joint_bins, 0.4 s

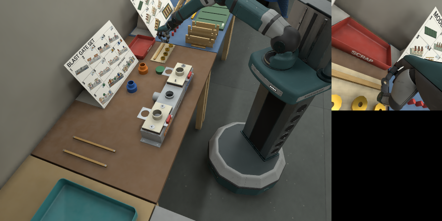R joints 67 66 67 8 0, 353 -667 868, 1 -3 -100, 39 -92 3, 6, tips 18 31 106, 18 61 108, 6 44 67. Torso joints 705. Base. Camera 844 594 1801, -22 -59 -78, -91 40 -4

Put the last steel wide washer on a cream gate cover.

110 92 185 113 127 9 128 128 128 128 128 128 128 128 128 128 128 128 128
